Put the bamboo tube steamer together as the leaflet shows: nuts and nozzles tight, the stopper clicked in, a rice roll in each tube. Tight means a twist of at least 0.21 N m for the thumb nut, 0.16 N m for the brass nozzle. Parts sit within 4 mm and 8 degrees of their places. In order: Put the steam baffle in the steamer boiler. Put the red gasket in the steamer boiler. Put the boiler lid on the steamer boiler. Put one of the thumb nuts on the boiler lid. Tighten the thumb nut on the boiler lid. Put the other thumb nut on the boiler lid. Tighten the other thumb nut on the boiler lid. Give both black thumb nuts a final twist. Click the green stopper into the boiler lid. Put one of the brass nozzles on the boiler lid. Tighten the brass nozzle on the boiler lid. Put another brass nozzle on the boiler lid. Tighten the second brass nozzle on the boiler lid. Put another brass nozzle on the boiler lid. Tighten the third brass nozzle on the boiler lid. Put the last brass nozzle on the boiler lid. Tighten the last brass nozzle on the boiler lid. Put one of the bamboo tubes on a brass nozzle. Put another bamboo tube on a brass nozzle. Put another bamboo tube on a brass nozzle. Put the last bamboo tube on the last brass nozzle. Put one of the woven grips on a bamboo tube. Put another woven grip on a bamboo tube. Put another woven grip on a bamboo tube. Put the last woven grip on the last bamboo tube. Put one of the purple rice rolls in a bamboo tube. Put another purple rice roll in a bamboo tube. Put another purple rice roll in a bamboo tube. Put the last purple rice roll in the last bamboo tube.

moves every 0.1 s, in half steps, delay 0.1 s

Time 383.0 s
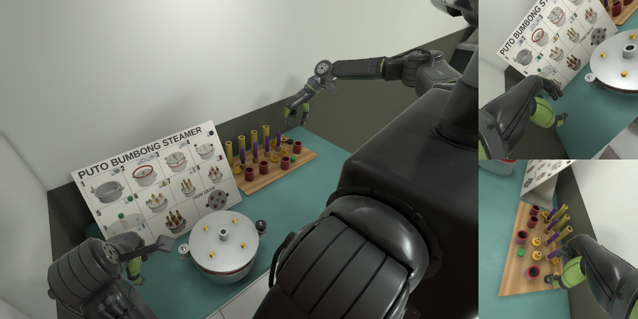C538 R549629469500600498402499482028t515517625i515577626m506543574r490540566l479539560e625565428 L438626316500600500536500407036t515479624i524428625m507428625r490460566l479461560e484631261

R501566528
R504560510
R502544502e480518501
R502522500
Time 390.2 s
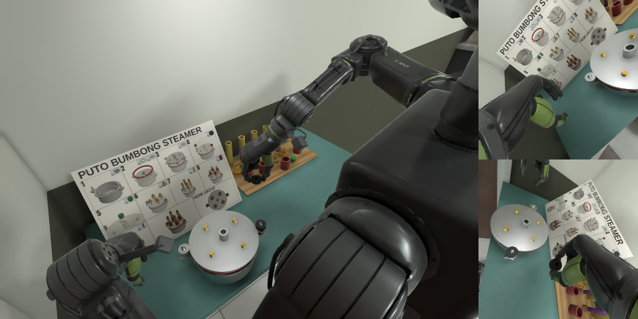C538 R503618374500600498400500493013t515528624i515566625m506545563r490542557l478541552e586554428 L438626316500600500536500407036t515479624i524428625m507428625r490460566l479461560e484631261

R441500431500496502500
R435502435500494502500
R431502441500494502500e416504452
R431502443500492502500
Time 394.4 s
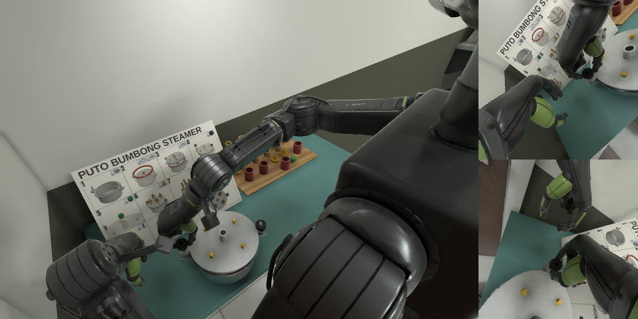C538 R456633335499600499402499480013t515528624i515566625m506545563r490542556l478542551e537579393 L438626316501600500536500407036t515479624i524428625m507428625r490460566l479461560e484631262

R502506498
R504504500
R504504500e500514496
R504502500
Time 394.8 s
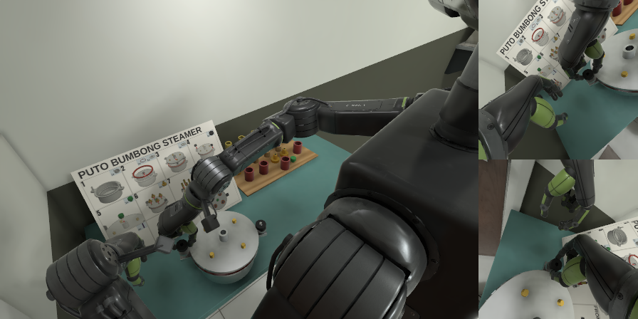C538 R456634335499600499402499480013t515528624i515566625m506545563r490543556l478542551e537580392 L438626316501600500536500407036t515479624i524428625m507428625r490460566l479461560e484631262

R504500500
hold
hold
R504500500
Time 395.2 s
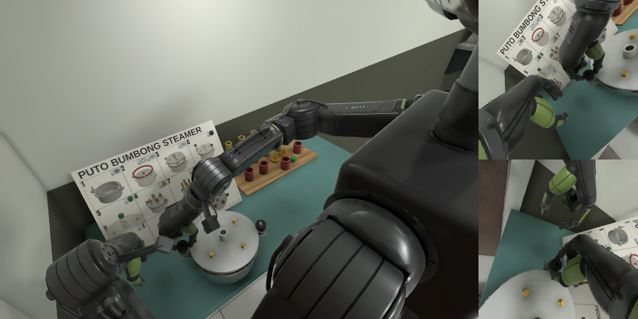C538 R456635335500600499402499480013t514528624i515566625m506545563r490543556l478542551e537582392 L438626316501600500536500407036t515479624i524428625m507428625r490460566l479461560e484632262

R504502500
R504504500
R504506500
R504504500
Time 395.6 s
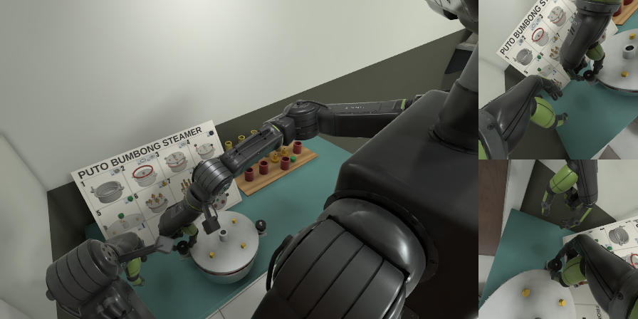C538 R456636335499600499402499480013t514528624i515566625m506545563r490543556l478542551e537582392 L438626316501600500536500407036t515479624i524428625m507428625r490460566l479461560e484632262

R504502500
hold
R502500500
R502502500
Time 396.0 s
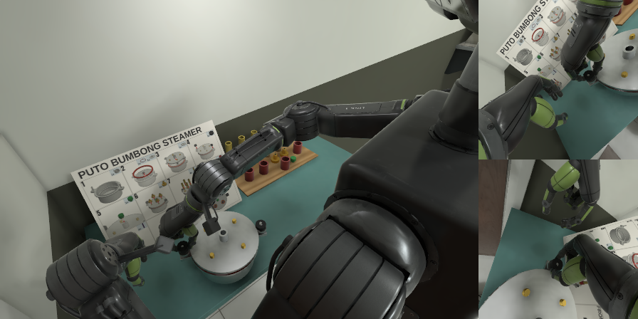C538 R456636335499600499402499480008t515531623i516563624m506545563r490543556l478542551e537583392 L438626316501600500536500407036t515479624i524428625m507428625r490460566l479461560e484632262

Rt501510497i501488497
R504500500
R504502500i502488497
hold
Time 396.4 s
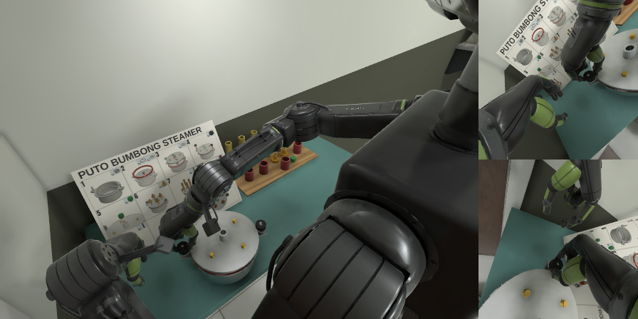C538 R456637335499600499402499480008t515531623i515563625m506545563r490543556l478542551e537583392 L438626316501600500536500407036t515479624i524428625m507428625r490460566l479461560e484632262

hold
hold
hold
hold
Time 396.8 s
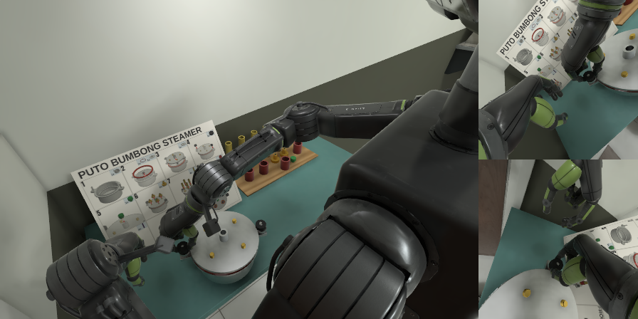C538 R456637335499600499402499480008t515531623i516563625m506545563r490543556l478542551e537583392 L438626316501600500536500407036t515479624i524428625m507428625r490460566l479461560e484632262

hold
hold
hold
hold
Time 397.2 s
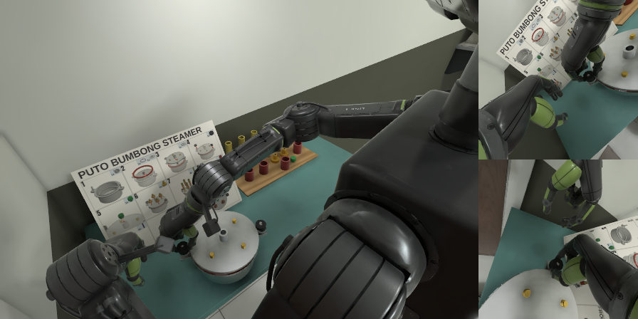C538 R456637335499600499402499480008t515531623i516563625m506545563r490543556l478542551e537583392 L438626316501600500536500407036t515479624i524428625m507428625r490460566l479461560e484632262

hold
hold
hold
R504502500
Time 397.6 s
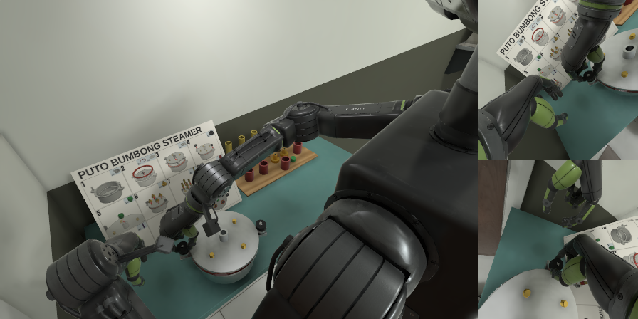C538 R456637335499600499402499480008t515531623i516563625m506545563r490543556l478542551e537583392 L438626316501600500536500407036t515479624i524428625m507428625r490460566l479461560e484632262

hold
R504500500
hold
hold
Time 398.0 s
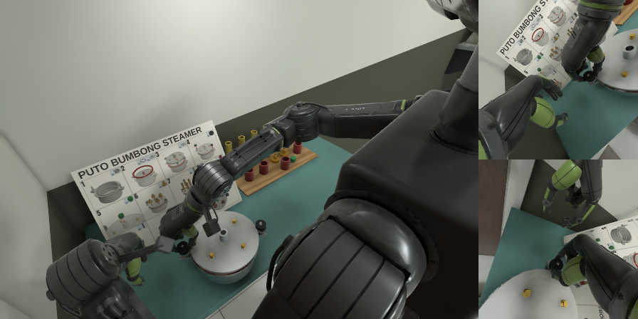C538 R456637335499600499402499480008t515531623i516563625m506545563r490543556l478542551e537583392 L438626316501600500536500407036t515479624i524428625m507428625r490460566l479461560e484632262

hold
hold
Rt503510497
R504502500
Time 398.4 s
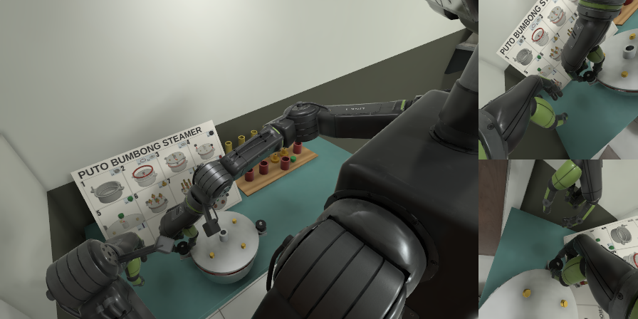C538 R456637335499600499402499480008t515531623i516563625m506545563r490543556l478542551e537583392 L438626316501600500536500407036t515479624i524428625m507428625r490460566l479461560e484632262

hold
R504500500
hold
hold
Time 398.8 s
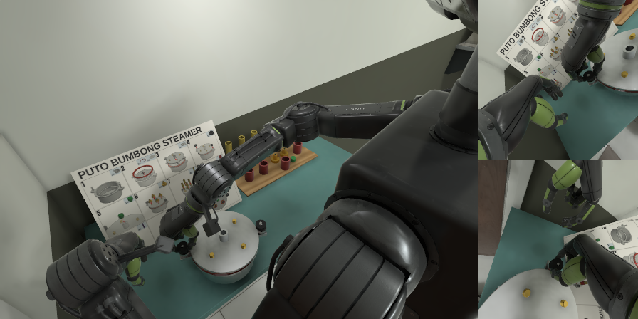C538 R456637335499600499402499480008t515531623i516563625m506545563r490543556l478542551e537583392 L438626316501600500536500407036t515479624i524428625m507428625r490460566l479461560e484632262

R504502500
hold
R504500500
hold
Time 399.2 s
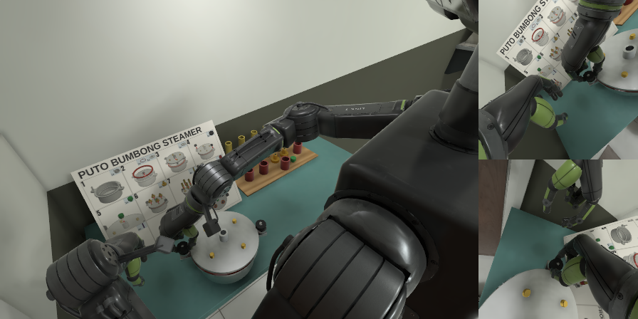C538 R456637335499600499402499480008t515531623i516563625m506545563r490543556l478542551e537583392 L438626316501600500536500407036t515479624i524428625m507428625r490460566l479461560e484632262

hold
hold
hold
hold
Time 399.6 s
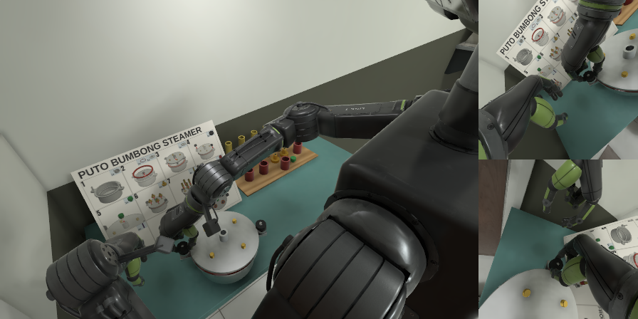C538 R456637335499600499402499480008t516531623i516563625m506545563r490543556l478542551e537583392 L438626316501600500536500407036t515479624i524428625m507428625r490460566l479461560e484632262

R504502500
hold
R504500500
hold
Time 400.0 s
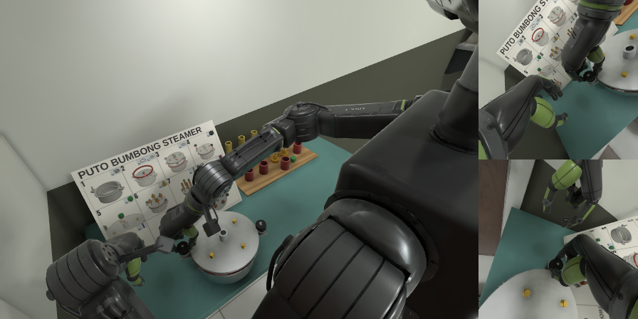C538 R456637335499600499402499480008t516531623i516563625m506545563r490543556l478542551e537583392 L438626316501600500536500407036t515479624i524428625m507428625r490460566l479461560e484632262

hold
R504498500t501507499i501491498
Rt500502500i500497500
R502496500t500499500i500501500
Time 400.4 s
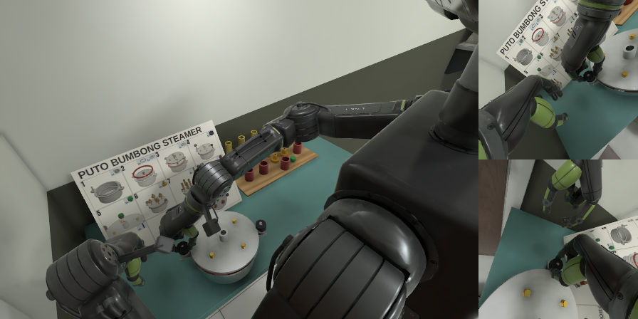C538 R456637335499600499402499480008t515531624i516563625m506545563r490543556l478542551e537583392 L438626316501600500536500407036t515479624i524428625m507428625r490460566l479461560e484632262

Rt500497500i500503500
Rt500496500i500504500
R502496500i500503500
Rt500497500i500502500m500499502r500499502l500499502
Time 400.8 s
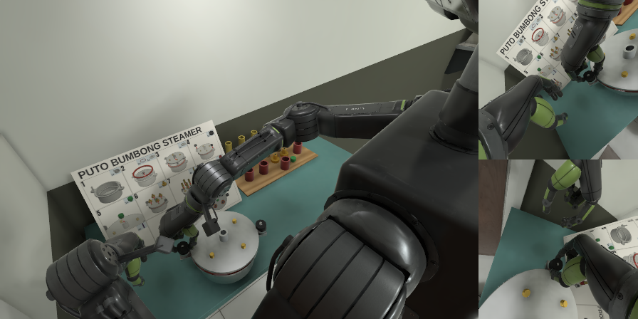C538 R456637335500600499402499480013t515527624i515567625m506545563r490543556l478542551e537583392 L438626316501600500536500407036t515479624i524428625m507428625r490460566l479461560e484632262

Rt500497500i500502500m500499505r500499505l500498504
Rt500504501i500496500m500499511r500497510l501497509
Rt500504501
Rr500499505
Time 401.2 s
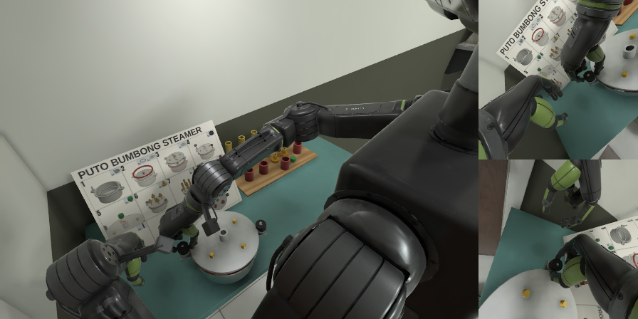C538 R456637335500600499402499480014t515526624i515567625m506543571r490540563l479539557e537583392 L438626316501600500536500407036t515479624i524428625m507428625r490460566l479461560e484632262

Rt500503499i500497499l500500501
Rt501506498i501494498m500500497r500501498l500501498
Rr500500497l500500497
Rt501507499i501493499m500500497
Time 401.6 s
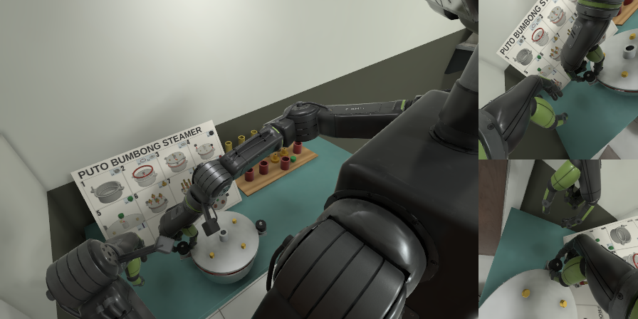C538 R456637335500600499402499480013t515527624i515566625m506543573r490541565l479539558e537583392 L438626316501600500536500407036t515479624i524428625m507428625r490460566l479461560e484632262

Rt500507499m500500497r500500497l500500498
Rm500500497r500500497l500500498
hold
Rm500500497r500501498l500501498
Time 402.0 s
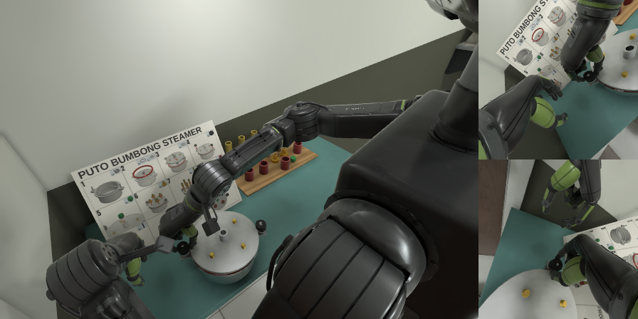C538 R456637335500600499402499480013t515527625i516566626m507543568r490540561l479539555e537583392 L438626316501600500536500407036t515479624i524428625m507428625r490460566l479461560e484632262

hold
hold
hold
hold
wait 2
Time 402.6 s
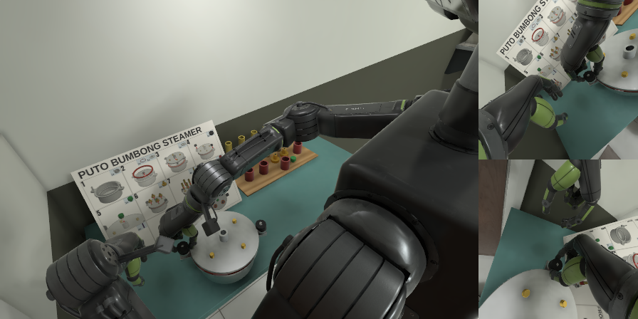C538 R456637335500600499402499480013t515527625i516566626m507543566r490541560l479540554e537583392 L438626316501600500536500407036t515479624i524428625m507428625r490460566l479461560e484632262

hold
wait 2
Rt500502499i500498499m500500501r500500501l500500501
Rt500496500i500504500m500500502r500500502l500500502
Rt498495500i502505500m500500503r500500503
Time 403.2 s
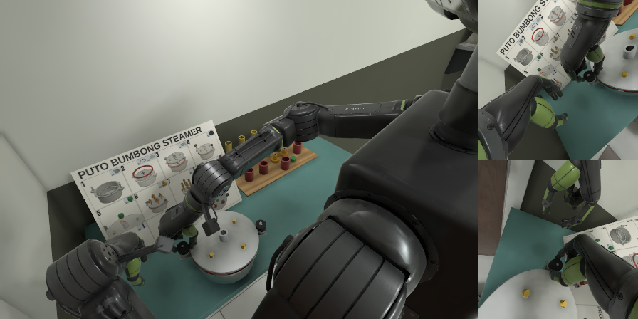C538 R456637335500600499402499480013t515527625i515566626m507543566r490541560l479540554e537583392 L438626316501600500536500407036t515479624i524428625m507428625r490460566l479461560e484632262

Rt492498500i507502500m500500503l500500502
Rt486503500i513497500m500500503r500500502l500499502
Rt484507500i515493500r500500502
Rt489509500i510492500m500500502l500500502
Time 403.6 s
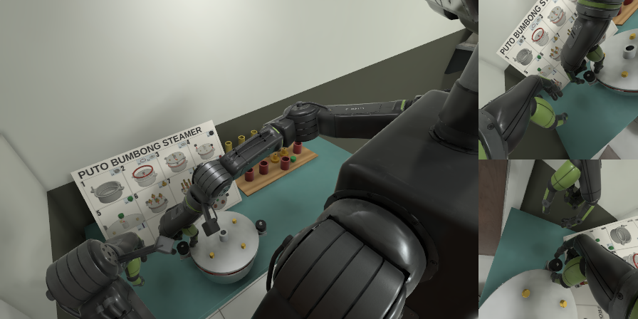C538 R456637335500600499402499480018t507524625i523569626m507543570r490541563l479540557e537583392 L438626316501600500536500407036t515479624i524428625m507428625r490460566l479461560e484632262

Rt497509500i503492500r500500502
Rt504509500i497492499
Rt507509500i495492499m500500501
Rt508505500i496495499
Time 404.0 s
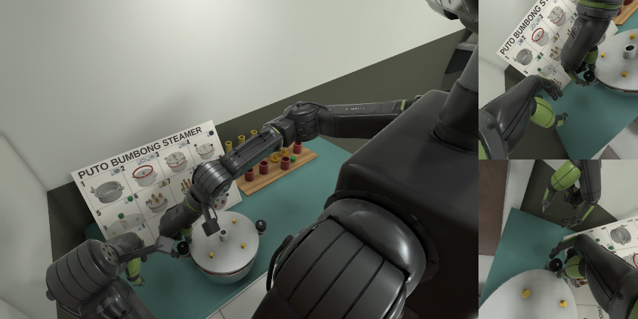C538 R456637335500600499402499480004t498533625i531560626m507543572r490541565l479540559e537583392 L438626316501600500536500407036t515479624i524428625m507428625r490460566l479461560e484632262

Ri496496499m500500501l501500501
Rt508503499i495497498
Rt510502499i494497498r500500501
Rt511502499i492498498
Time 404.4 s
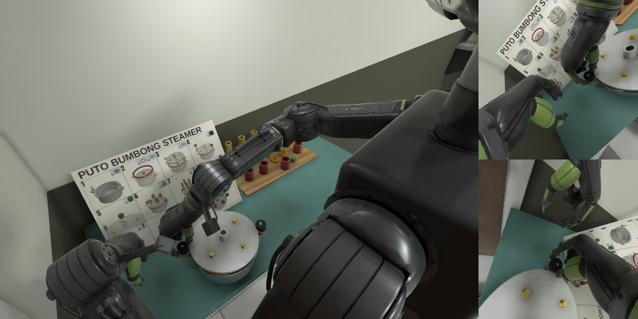C538 R456637335500600499402499480005t500532625i529561626m507543573r490541565l479540559e537583392 L438626316501600500536500407036t515479624i524428625m507428625r490460566l479461560e484632262

Rt512503499i492497498m500500501
Rt512505499i492496498
Rt511507498i493494498
Rt509507499
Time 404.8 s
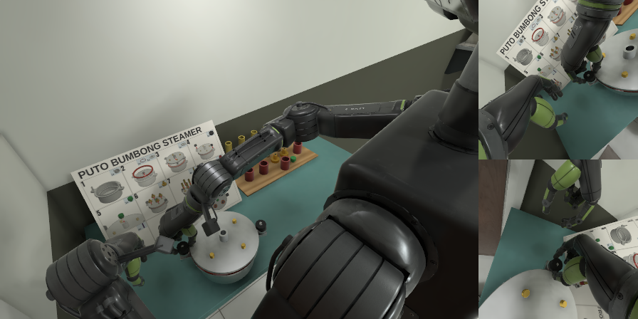C538 R456637335500600499402499480013t509527625i520566626m507543574r490541566l480540560e537583392 L438626316501600500536500407036t515479624i524428625m507428625r490460566l479461560e484632262

Rt505499500i498501500
Rt502496500i499504500
Rt501496500
Rt496497500i504503500
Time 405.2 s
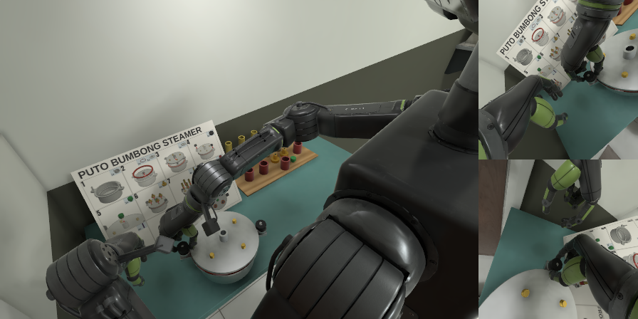C538 R456637335499600499402499480016t516525625i515568626m507543574r490541566l480540560e537583392 L438626316501600500536500407036t515479624i524428625m507428625r490460566l479461560e484632262

Rt488501500i511499500
Rt483506500i516494500
Rt485509499i515492500
Rt493509499i507492499
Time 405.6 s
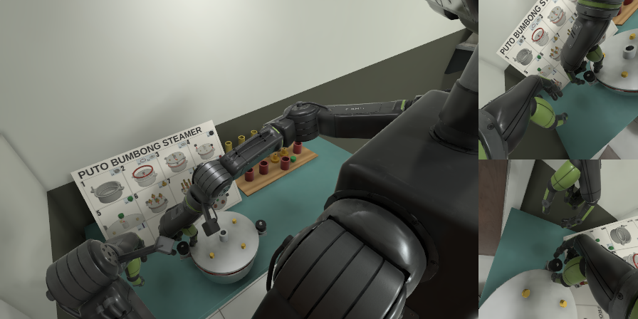C538 R456637335500600499402499480017t505524625i525569626m507543574r490541566l480540560e537583392 L438626316501600500536500407036t515479624i524428625m507428625r490460566l479461560e484632262

Rt501509500i499492499
Rt506509500i495491499
Rt507506500i495494499
Rt507504500
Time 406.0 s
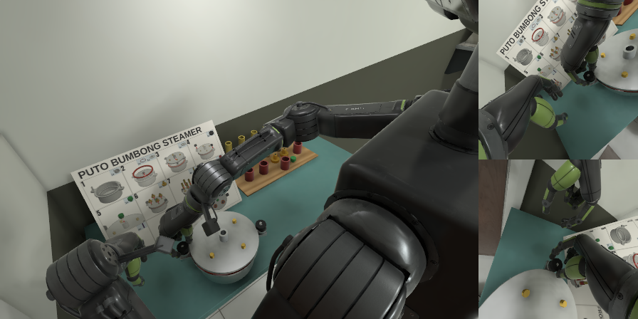C538 R456637335500600499402499480003t499533625i531559625m507543574r490541566l480540560e537583392 L438626316501600500536500407036t515479624i524428625m507428625r490460566l479461560e484632262

Rt507503500i495497499
Rt509503500i495498499
Rt510503499i493498498
Rt511503499i492498498
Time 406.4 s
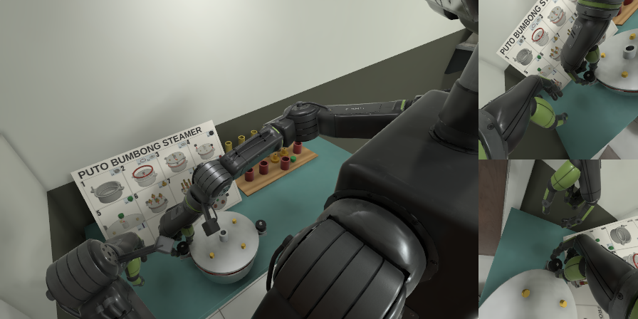C538 R456637335499600499402499480006t501532625i528561626m507543574r490541566l480540560e537583392 L438626316501600500536500407036t515479624i524428625m507428625r490460566l479461560e484632262

Rt512504498i492497498
Rt512505498i493495498
Rt510507498
Rt506500500i497500500
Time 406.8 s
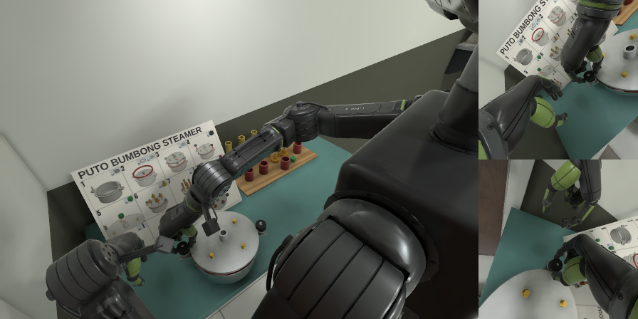C538 R456637335500600499402499480013t511527625i518566626m507543574r490541566l480540560e537583392 L438626316501600500536500407036t515479624i524428625m507428625r490460566l479461560e484632262

Rt503498500i498503500
Rt502496500i498505500
Rt498497500i501504500
Rt491499500i509501500
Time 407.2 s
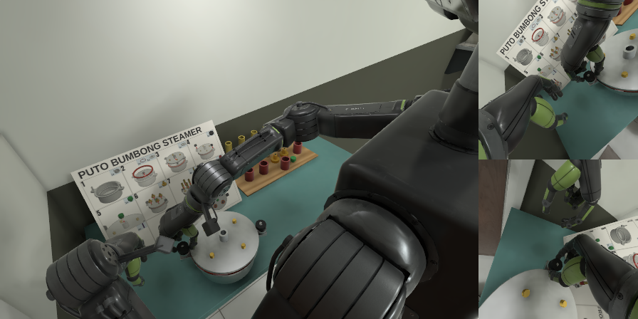C538 R456637335499600499402499480017t516525625i515569626m507543574r490541566l480540560e537583392 L438626316501600500536500407036t515479624i524428625m507428625r490460566l479461560e484632262

Rt484504500i515496500
Rt483508500i516492500
Rt490509500i510491500
Rt498509499i502492499
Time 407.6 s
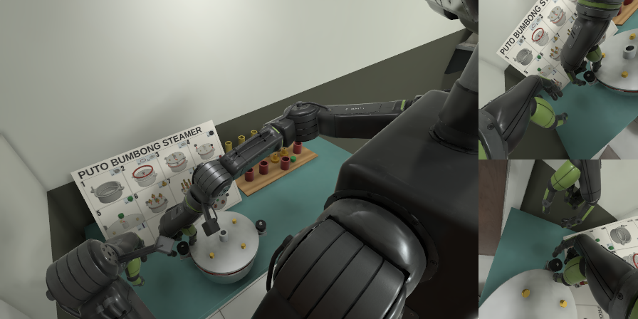C538 R456637335500600499402499480014t501526625i529567626m507543574r490541566l480540560e537583392 L438626316501600500536500407036t515479624i524428625m507428625r490460566l479461560e484632262

Rt505509500i496491499
Rt506508499i494492498
Rt507505500i496495499
Rt508504500i496496499
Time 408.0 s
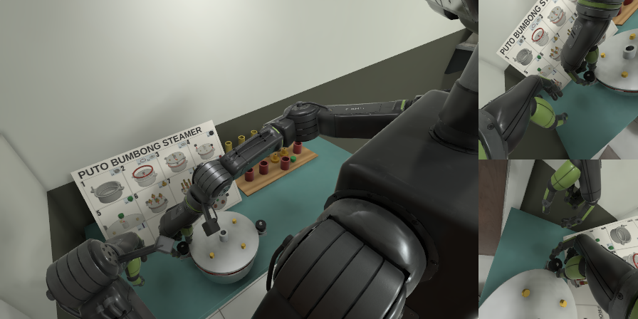C538 R456637335500600499402499480003t499533625i530559626m507543574r490541566l480540560e537583392 L438626316501600500536500407036t515479624i524428625m507428625r490460566l479461560e484632262

Rt509503500i495497499
Rt510502499i494498498
Rt511503499i492498498
Rt512504499i492497498
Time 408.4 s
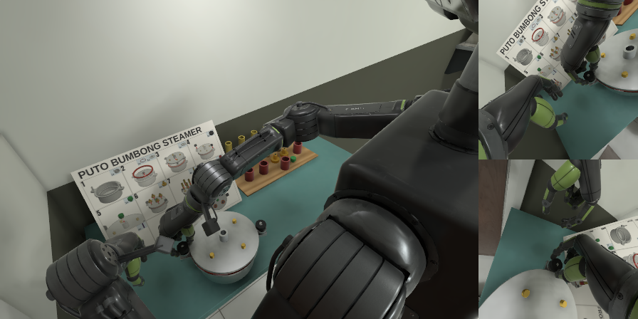C538 R456637335499600499402499480007t502531625i527562626m507543574r490541566l480540560e537583392 L438626316501600500536500407036t515479624i524428625m507428625r490460566l479461560e484632262

R504498500t511505499i492496499
Rt510506498i494494498
Rt508507498
Rt504498500i498501500
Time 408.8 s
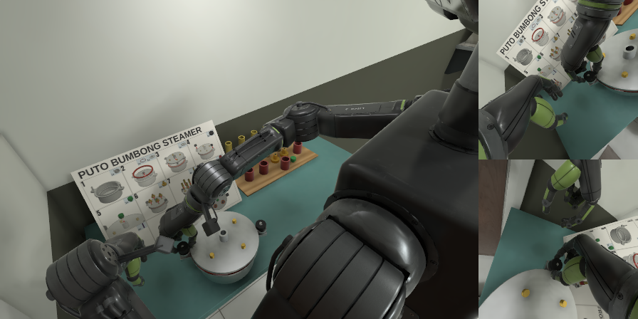C538 R456637335499600499402499480012t512527625i517566626m507543574r490541566l480540560e537583392 L438626316501600500536500407036t515479624i524428625m507428625r490460566l479461560e484632262

Rt503495500i499504500
Rt501495500i500505500
Rt494497500i505503500
Rt486502500i512498500
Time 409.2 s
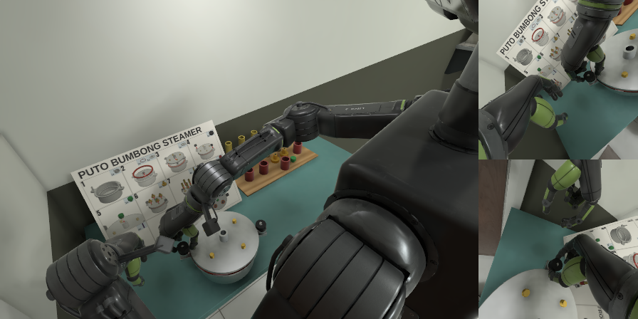C538 R456637335499600499402499480018t516523625i515569626m507543574r490541566l480540560e537583392 L438626316501600500536500407036t515479624i524428625m507428625r490460566l479461560e484632262

Rt482507500i516493500
Rt487510500i513491500
Rt495509499i506492499
Rt503509500i498492499
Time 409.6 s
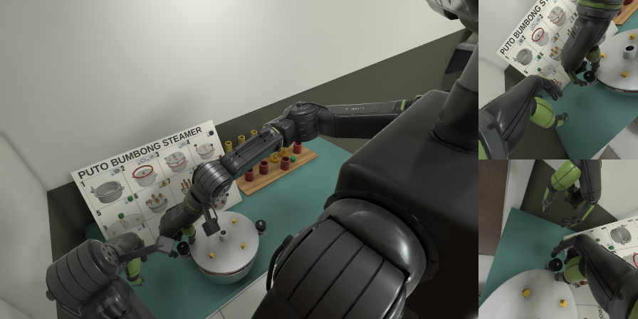C538 R456637335500600499402499480012t498527625i531565626m507543574r490541566l480540560e537583392 L438626316501600500536500407036t515479624i524428625m507428625r490460566l479461560e484632262

Rt506509499i494492498
Rt507505500
Rt507504500i496496499
Rt508503500i496496499
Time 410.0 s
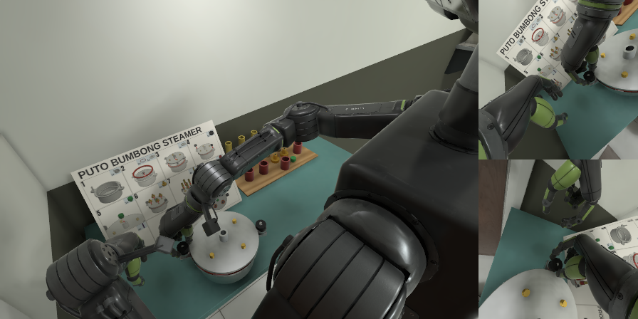C538 R456637335500600499402499480003t499534625i530560626m507543574r490541566l480540560e537583392 L438626316501600500536500407036t515479624i524428625m507428625r490460566l479461560e484632262

Rt509502500i494497499
Rt510502499i493498498
Rt512503499i492497498
Rt512504499i492496498
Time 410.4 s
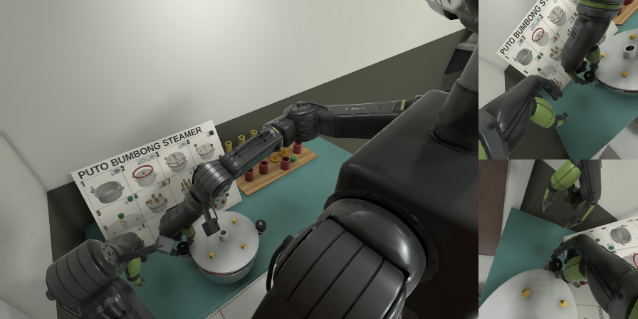C538 R456637335499600499402499480008t503530625i525563626m507543574r490541566l480540560e537583392 L438626316501600500536500407036t515479624i524428625m507428625r490460566l479461560e484632262

Rt511506498i493495498
Rt510507498
Rt505500500i497500500
Rt503497500i498503500
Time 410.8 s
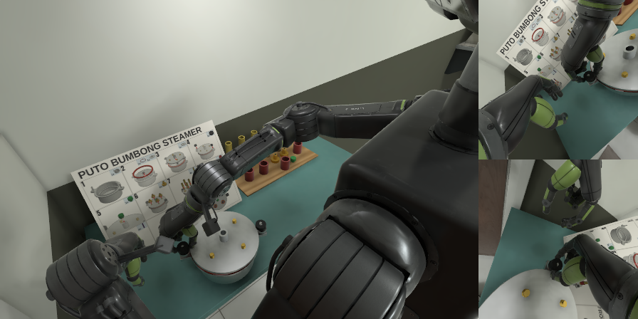C538 R456637335500600499402499480013t514527625i516567626m507543574r490541566l480540560e537583392 L438626316501600500536500407036t515479624i524428625m507428625r490460566l479461560e484632262

Rt502496500i499504500
Rt497497500i503503500
Rt489500500i510500500
Rt483505500i516495500
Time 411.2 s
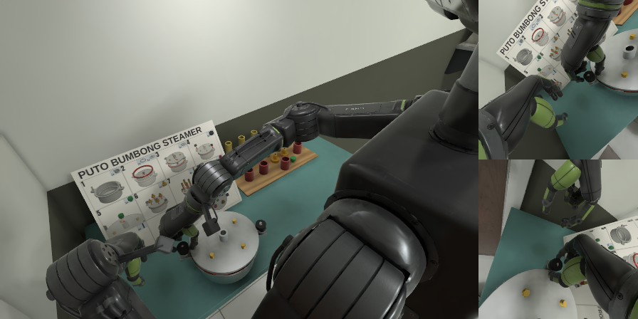C538 R456637335500600499402499480019t516523625i515570626m507543574r490541566l480540560e537583392 L438626316501600500536500407036t515479624i524428625m507428625r490460566l479461560e484632262

Rt483508500i515492500
Rt491509499i508492499
Rt500509499i500492499
Rt506509500i496492499
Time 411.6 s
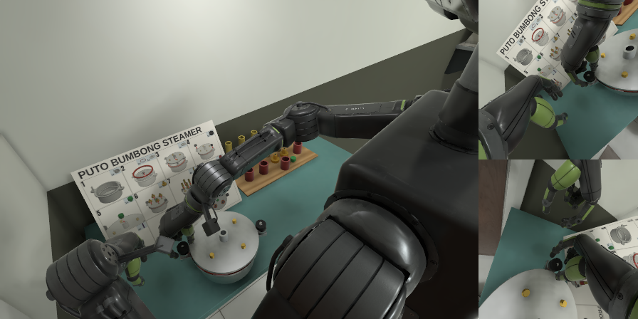C538 R456637335500600499402499480009t497529625i532563626m507543574r490541566l480540560e537583392 L438626316501600500536500407036t515479624i524428625m507428625r490460566l479461560e484632262

Rt507507500i495492499
Rt507504500i496495499
Rt507503500i495496499
Rt509502500i495497498
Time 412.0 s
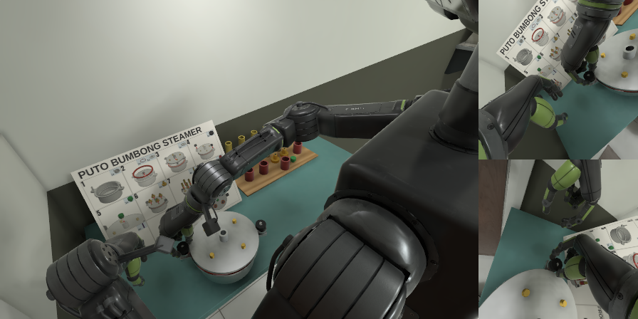C538 R456637335499600499402499480003t499534625i530559626m507543574r490541566l480540560e537583392 L438626316501600500536500407036t515479624i524428625m507428625r490460566l479461560e484632262

Rt510502499i493498498
Rt511503499i492497498
Rt512503499i492497498
Rt511505499i493495499
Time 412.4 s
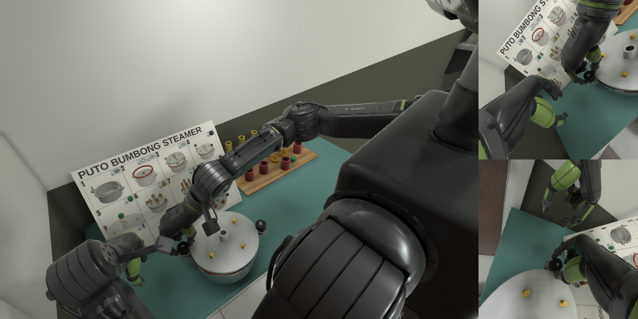C538 R456637335500600499402499480009t505530625i524564626m507543574r490541566l480540560e537583392 L438626316501600500536500407036t515479624i524428625m507428625r490460566l479461560e484632262

Rt510506498i495494498
hold
Rt504497500i498502500
Rt502495500i499505500
